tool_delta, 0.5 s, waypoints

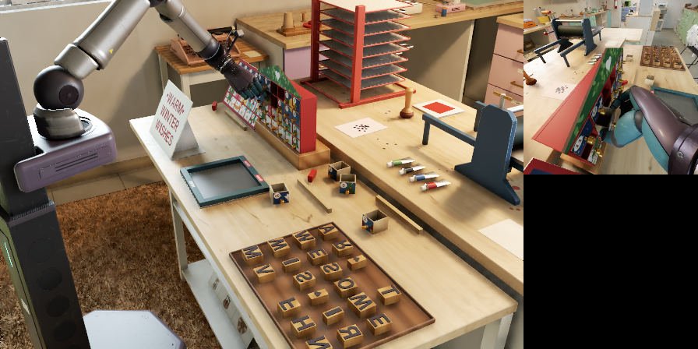R -16 617 1639, 56 79 27, 43 0 -90, 25, tips 15 18 124, 15 72 126, 7 45 63, -10 43 56, -22 42 51. Base. Camera 788, -1 49 87, 100 3 0

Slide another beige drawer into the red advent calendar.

R505501503500500500485t501510498i501491498m500500500r500500500l501500500 B500500500
